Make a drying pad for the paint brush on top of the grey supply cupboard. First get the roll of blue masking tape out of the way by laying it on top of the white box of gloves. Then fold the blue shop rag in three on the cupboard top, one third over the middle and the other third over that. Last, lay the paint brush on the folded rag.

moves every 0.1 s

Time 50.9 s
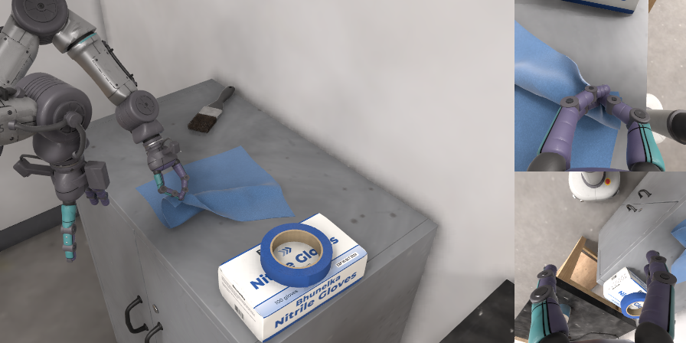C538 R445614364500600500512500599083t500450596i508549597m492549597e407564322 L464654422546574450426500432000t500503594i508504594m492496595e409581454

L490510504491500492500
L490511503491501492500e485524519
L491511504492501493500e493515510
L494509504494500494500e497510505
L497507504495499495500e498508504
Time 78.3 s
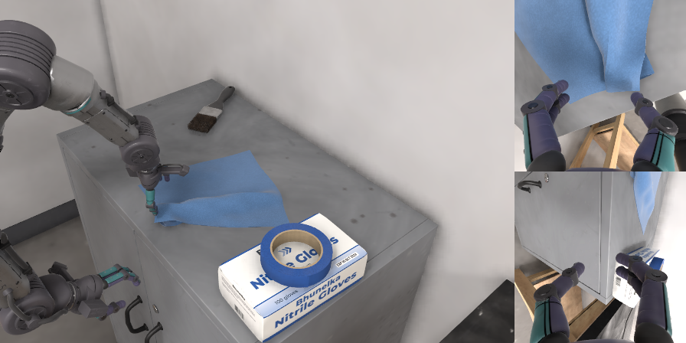C538 R450654368553564556544423547030t500479596i508520597m492520597e417574329 L453657427504594534488534407061t500536596i508464597m492464597e425573391

L501505501
L500505501
L500505501
L501506500
L501506500
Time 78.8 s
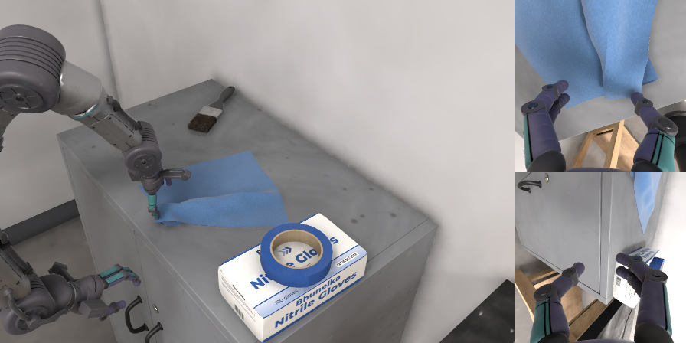C538 R450654368553564556544423547030t500479596i508520597m492520597e417574329 L454660427504594534488534407061t500536596i508464597m492464597e427575391

L500506501
L500505501
L500503500
L500502499
L500502500
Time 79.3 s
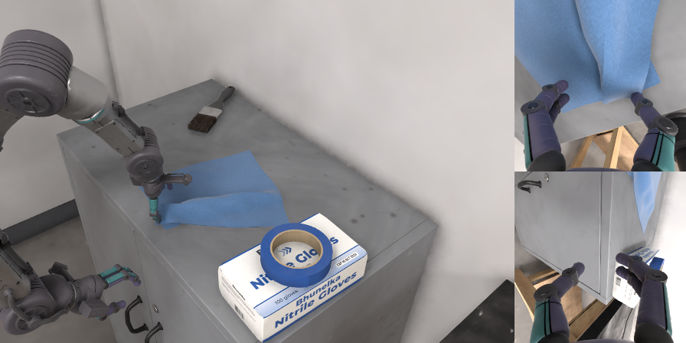C538 R450654368553564556544423547030t500479596i508520597m492520597e417574329 L454663428504594534488534407061t500536596i508464597m492464597e429577392

L499502500
L499502500
L500500500t500501500
hold
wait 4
L499500501t500502501
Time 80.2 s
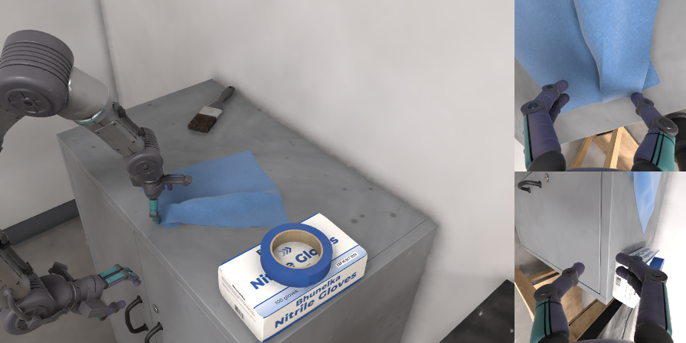C538 R450654368553564556544423547030t500479596i508520597m492520597e417574329 L454663428504594534488534407061t500536596i508464597m492464597e429577392

hold
hold
Lt500501500
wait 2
L499501498
L499502496
L500502492
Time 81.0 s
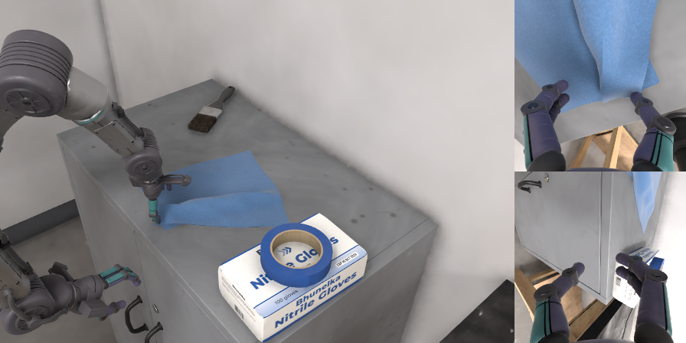C538 R450654368553564556544423547030t500479596i508520597m492520597e417574329 L454663427504594534489534407060t500535597i508464597m492464597e429577391

L501502489t500503499
L501503487
L502503487t500505499
L504504488t500507499
L506504488
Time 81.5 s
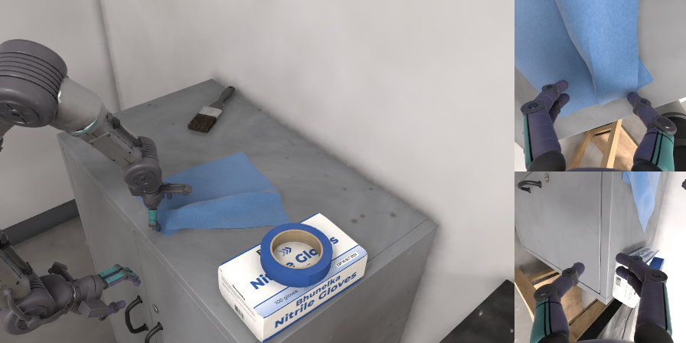C538 R450654368553564556544423547030t500479596i508520597m492520597e417574329 L454663422504594534488534407057t500533596i508464597m492464597e427578387

L507504488t500509500
L509504488501499500500t500511500
L509504489t500512500
L510504489t500514500
L510505489t500515499
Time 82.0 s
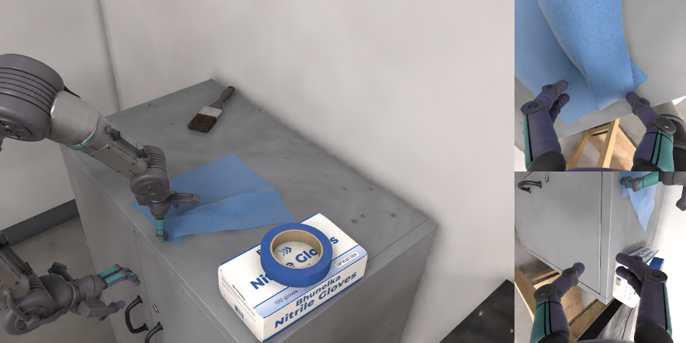C538 R450654368553564556544423547030t500479596i508520597m492520597e417574329 L458664416504594534489534407055t500531596i508464597m492464597e427580382

L510505488t500515499
L510505488t500516498
L510505489t500517498
L509505489t500517497
L509505489t500517497
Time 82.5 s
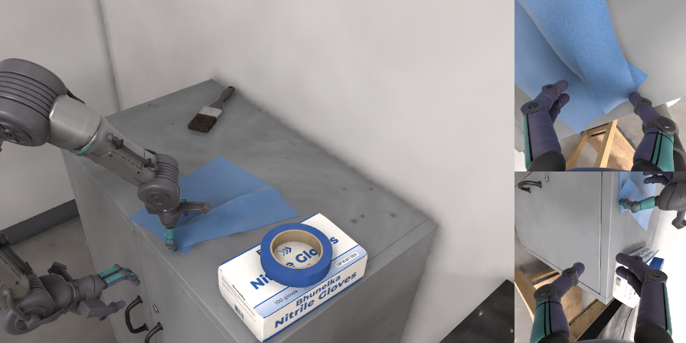C538 R450654368553564556544423547030t500479596i508520597m492520597e417574329 L464663409504594533489534406059t500535596i508464597m492464597e427581382

L509505489t500517497
L510505489
L510506489
L509506489
L508506490t500510498
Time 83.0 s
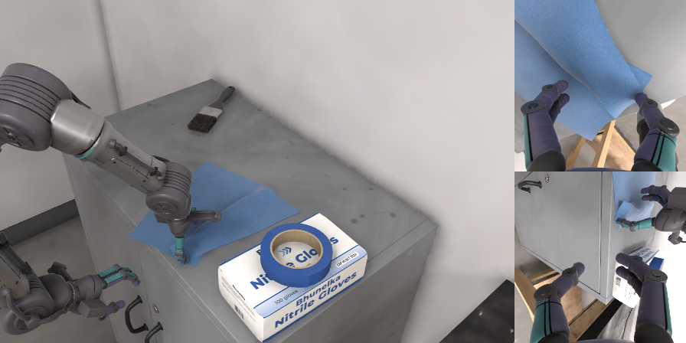C538 R450654368553564556544423547030t500479596i508520597m492520597e417574329 L469663403504594533489533406065t500541596i508464597m492464597e429583382

L507505492t500509498
L505505494t500507499
Lt500506499
Lt500504499
Lt500503500
Lt500502500
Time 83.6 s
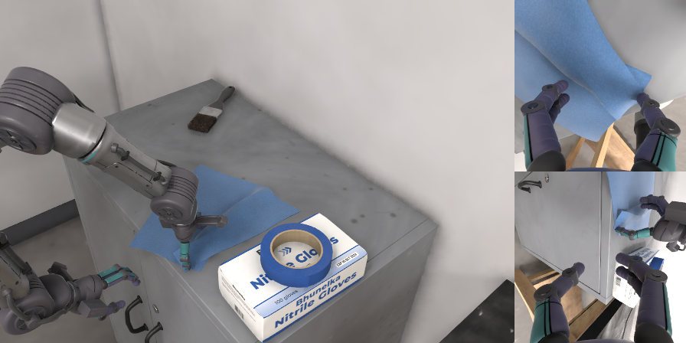C538 R450654368553564556544423547030t500479596i508520597m492520597e417574329 L471663401504594533489533406066t500542595i508464597m492464597e429584382

R499502503500499500500 Lt500502500e502502501
R496504509501497500500e506506499 Lt500501500
R493508516502494499500e512512497 L500504501t500501500
R492512522502492498500e516519498 L500503501t500499501e502501501
R492515526502490498500e518524500 Lt500498501
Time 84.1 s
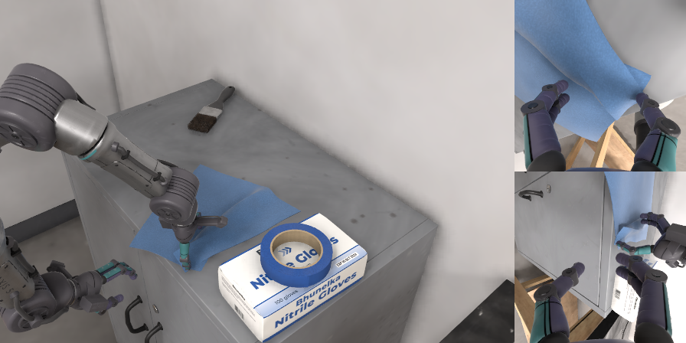C538 R447657374549562561539422548031t500479596i508520597m492520597e422578329 L471663401504594533489533406065t500541595i508464597m492464597e430583383

R492516528503490498500e518527500
R493515528503491498500e516528500 L500503501t500497501
R494513528502492499500e513527502 Lt500496501
R494512529502492499500e511526504 Lt500495501
R494513531502492499500e510528506 Lt500495501
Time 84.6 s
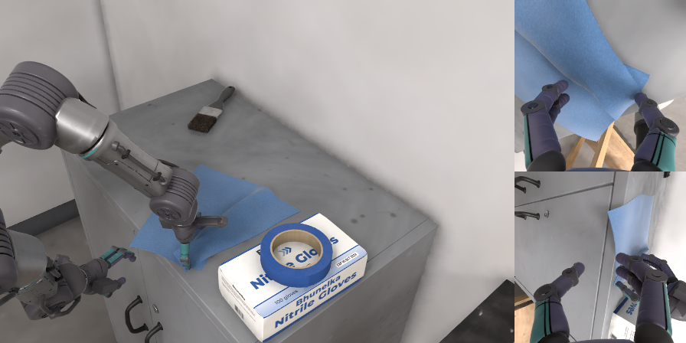C538 R444664389540558571528418550031t500479596i508520597m492520597e430592330 L471663401504594533489533406064t500539596i508464597m492464597e430583384

R496512528502494499500e508527506 Lt500495501
R498509522501495500500e506522503
R500505514501497500500e503514501
Re501507500
R500501501
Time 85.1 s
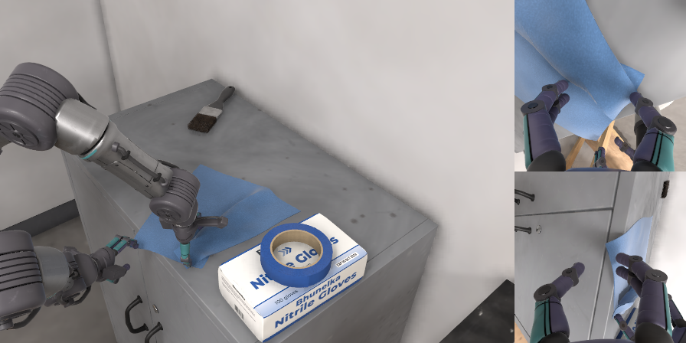C538 R443669399535556575524417550031t500479596i508520597m492520597e432602331 L471663401504594533489534406059t500535596i508464597m492464597e430584383

R500500500
hold
R500500501
R501500504
R503500507e501504501 Lt500501500
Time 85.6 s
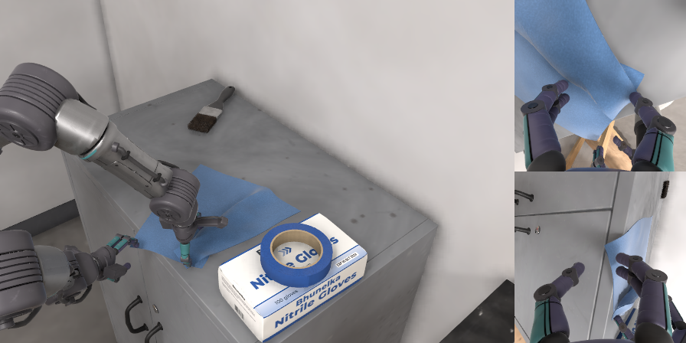C538 R443669400535556575524417550031t500479596i508520597m492520597e432602332 L471663401504594534489534406059t500535596i508464597m492464597e430584383

R506499510e501506501
R507499511e500506504
R506500512e499505506
R505500511e500505505
R503500509e500505504 Lt500502500
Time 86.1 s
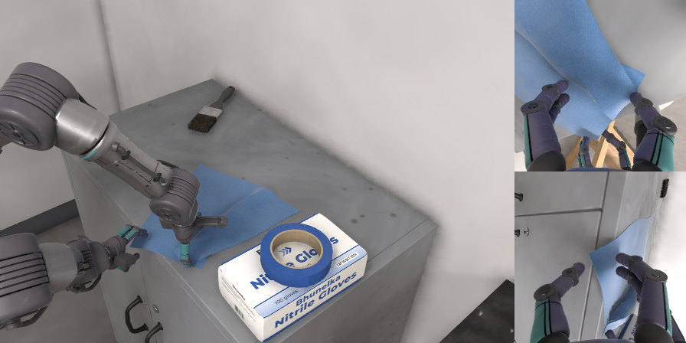C538 R446668405535556575524417550031t500479596i508520597m492520597e432605334 L471663401504594534489534406059t500535596i508464597m492464597e430583383

R502499506500500499500e500503502
hold
Lt500502500
Lt500503500
hold
Rt500504500i500497500m500497500
Rt500505500i500495500m500495500
Rt500505500 Lt500503500
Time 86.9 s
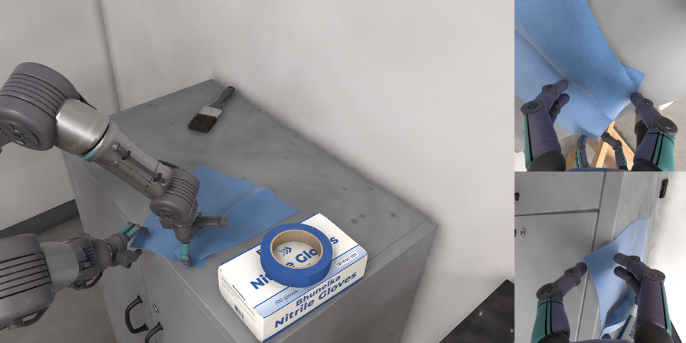C538 R446668407536556575523417550024t500482596i508517597m492517597e432606335 L471663401504594534489534407060t500536596i508464597m492464597e430583383

Rt500505500i500495500m500495500 Lt500504500
Rt500505500i500495500m500495500
Rt500505500i500495500m500495500
Rt500505500i500495500m500495500
Rt500505500i500495500m500495500
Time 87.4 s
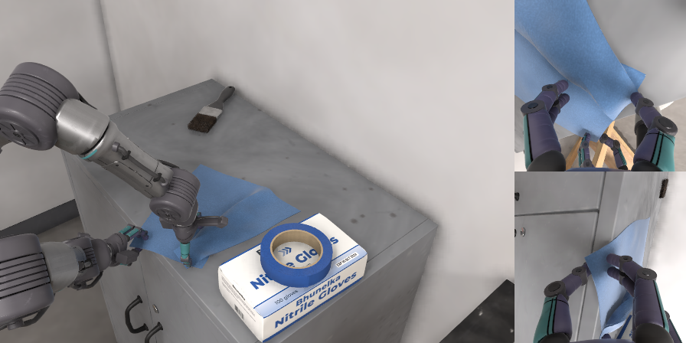C538 R446668407536556575523417550010t500489596i508511597m492511597e432606334 L471663401504594534489534407060t500536596i508464597m492464597e430583383

Rt500505500i500495500m500495500 Lt500504500
Rt500505500i500495500m500495500
Rt500505500i500495500m500495500
Rt500505500i500495500m500495500 Lt500505500
Rt500506500i500494500m500494500
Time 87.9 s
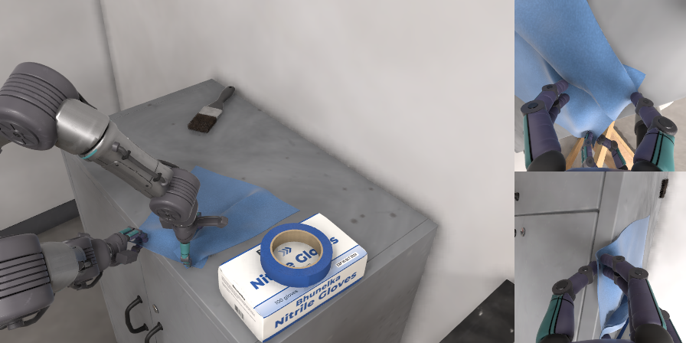C538 R446668407536556575523417550001t500494597i508506597m492507598e432606334 L471663401504594534489534407060t500536596i508464597m492464597e430583383

Rt500507499i500494499m500493499
Ri500493499m500491499
Rt500507497i500495498m500493497
Rt500513494i500490496m500489495
Rt500518490i500486493m500485492
Rt500520489i500484492m500484492
hold
R499501502t500519489
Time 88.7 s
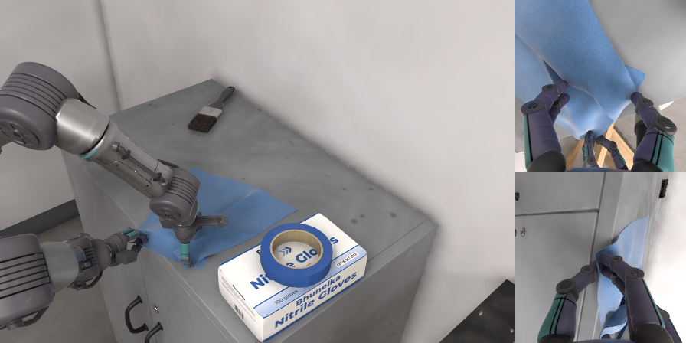C538 R446668407536556575523417550000t500496598i508504598m492505598e432606334 L471663401504594534489534407060t500536596i508464597m492464597e430583383

R498501504e500503502 Lt500506500
R497500505e500503502
R496500505e499502503 Lt500506499
R496500505e499501503
R496499505e499501503
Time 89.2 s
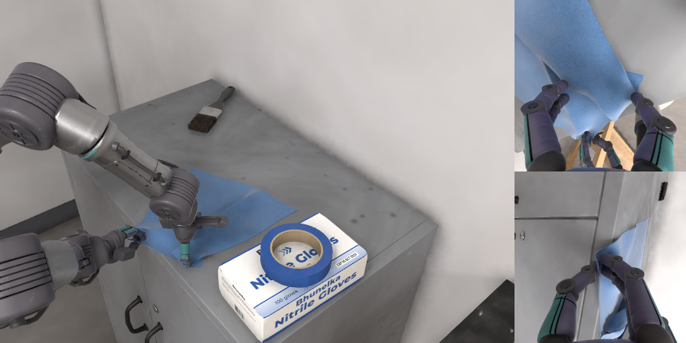C538 R445668409536556575523417550000t500496598i508504598m492505598e432607336 L470663401504594534489534407061t500537596i508464597m492464597e430583383

R496499505e499501503
R496500504e499502503
R496500504e500502501
R496500504e500502502 Lt500504500
R496500504e499502503 Lt500503500
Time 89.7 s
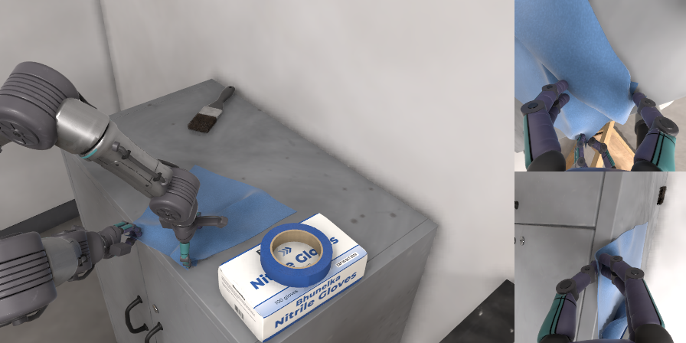C538 R443668411536556575523417550000t500496598i508504598m492505598e432608337 L471663401504594534489534407063t500538596i508464597m492464597e430583383

R496500504e499502503
R495500505e499502503 Lt500502500
R496499505e499502504
R496500504e499502503 Lt500501500
R496500504e499502503
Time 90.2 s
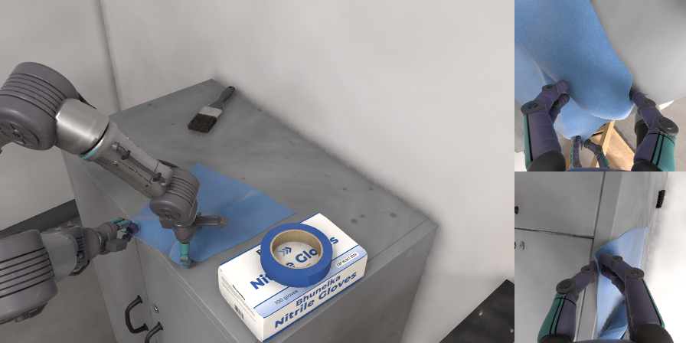C538 R441668413536556575523417550000t500496598i508504598m492505598e431609339 L471663401504594534489534407062t500538596i508464597m492464597e430583383

R497499504e500502501 Lt500501500
R498498505499500501500e500502501 Lt500501500
R498499504
R498500502500500500500 Lt500500501
hold
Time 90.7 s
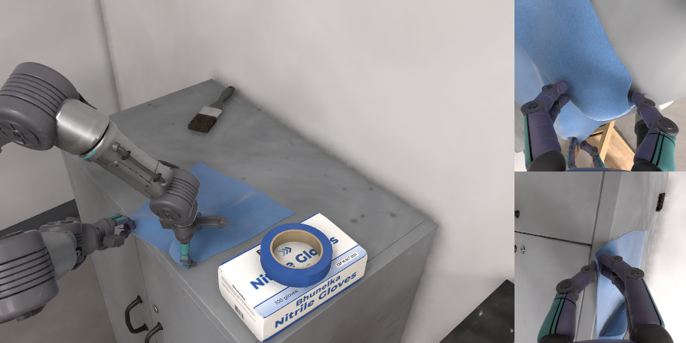C538 R440667415535556575524417551000t500496598i508504598m492505598e431610339 L471663401504594534489534407062t500537596i508464597m492464597e430583383

hold
hold
R499500502500499500500
R497500503501499500500e501505498 Lt500501500
R496500504501499500500e501508499
R496499504501499500500e501508499
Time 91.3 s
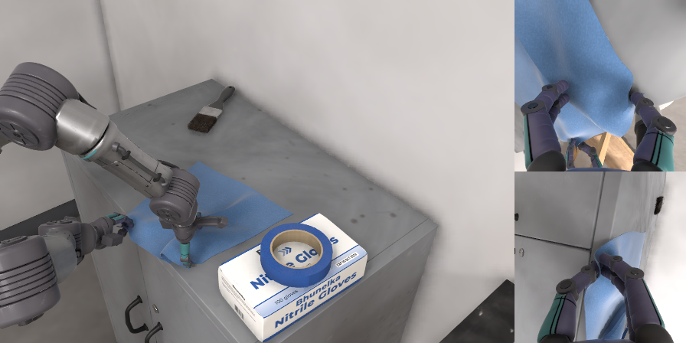C538 R438667416534555576523417550000t500496598i508504598m492504598e431611339 L471663401504594534489534407061t500537596i508464597m492464597e430583383

R496499504501498500500e500505501
R497500504501498499500e500504500
R497500504501498499500e500506501 Lt500501499
R497500505502499500500e500506500
R497500505502499500500e500506501
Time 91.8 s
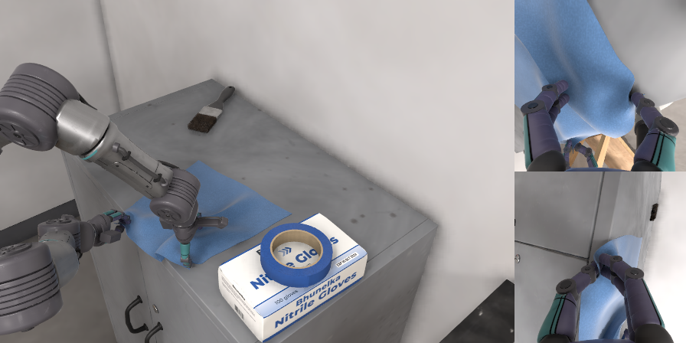C538 R437667419533553578521415549000t500496598i508504598m492504598e431614339 L471663401504594534489534407061t500537595i508464597m492464597e430584383

R496499505e500504501
R496498505501498499500e499504501
R496499505e500505500 Lt500500501
R496499505501499500500e499506501
R496499504501499500500e499505502
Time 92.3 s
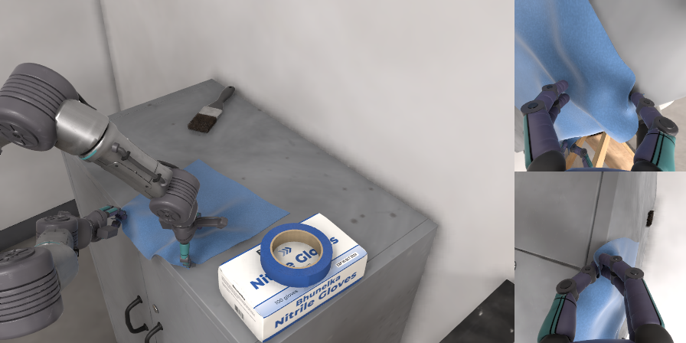C538 R434666421531551580519414548000t500496598i508504598m492504598e431617340 L471663401504594534489534407061t500537596i508464597m492464597e430584383

R497499504501498499500e499505502
R497500504501498499500e500507500
R498499505501499500500e500506499
R499499503501499500500
hold
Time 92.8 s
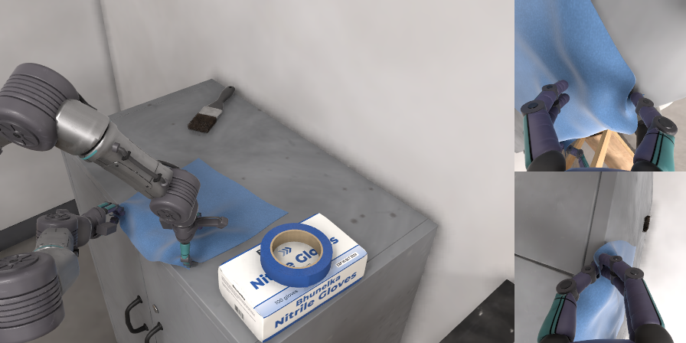C538 R433666423529550582517413547000t500496598i508504598m492504598e431620340 L471663401504594534489534407060t500536596i508464597m492464597e430584383

Lt500501500
hold
Lt500502500
hold
L500499500t500499500i500501500m500501500
L500490500t500495500i500505500m500505500e498493504
L501480501t500492500i500508500m500508500e496486509
R499500500 L501476504499498500500t500489500i500511500m500511500e495484514
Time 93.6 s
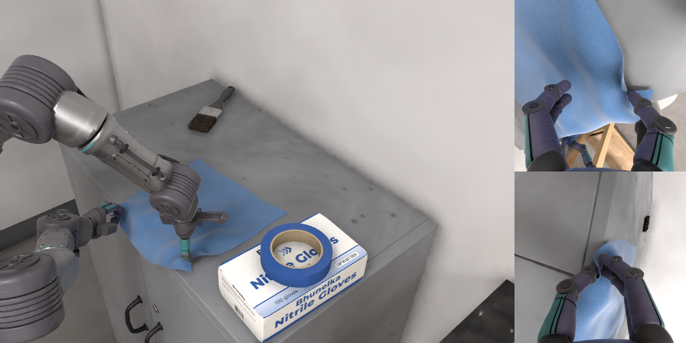C538 R433666423529550582517413547000t500496598i508504598m492504598e431620340 L471659401504594534489534407053t500532596i508468597m492468597e429581385

L502478508497494499500i500512500m500511500e496485517
L501483516496491498500t500494500i500510500m500510500e498487519
L500488524495488497500t500496500i500505500m500505500e499489521
L498492532494487497500t500496500i500504500m500504500e500491525
L498493538494487497500t500495500e501492529
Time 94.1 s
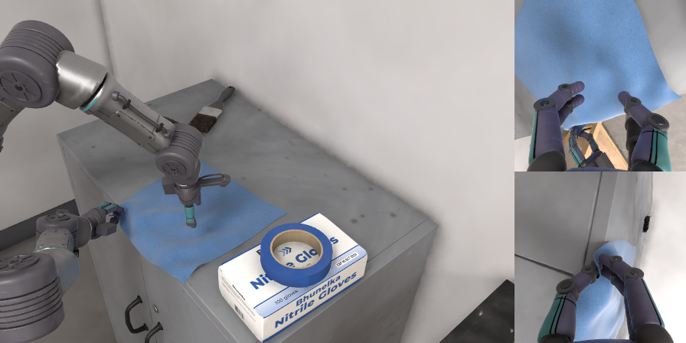C538 R433666423529550582517413547000t500496598i508504598m492504598e431620340 L471651411502596527507527404032t500523596i508480597m492480597e428574396

L498496541494487497500t500495499i500505499m500505499e501494532
L498498541495487497500t500499500i500501500m500501500e502497532
L499500539495486498500t500499500
L500500536495486498500
L499501534495486498500
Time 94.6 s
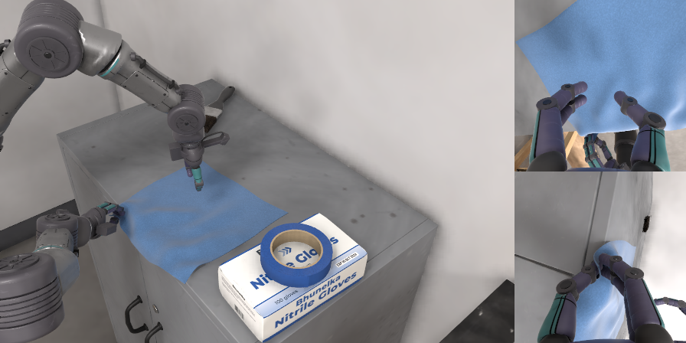C538 R433666423529550582517413547000t500496598i508504598m492504598e431620340 L471650430501598518529517406026t500519596i508482597m492482597e429573412

L498502533495486499500
L498505532495486499500
L499508531496486499500
L499510531496486500500
L498511531495486500500
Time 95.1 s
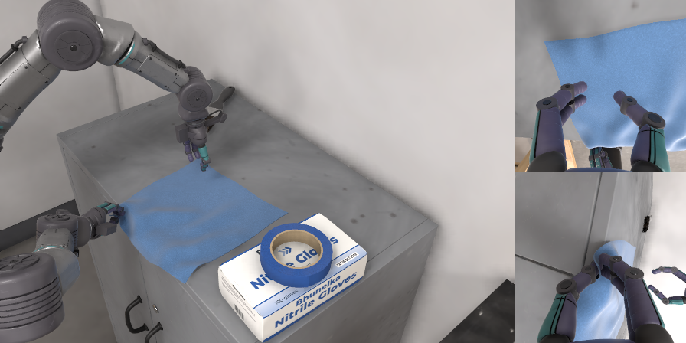C538 R433666423529550582517413547000t500496598i508504598m492504598e431620340 L471654449499600508555508417026t500519596i508482597m492482597e431578426

L498514531495486499500
L498515530496487499500
L498513524497489499500
L498509517497492499500
L499504509
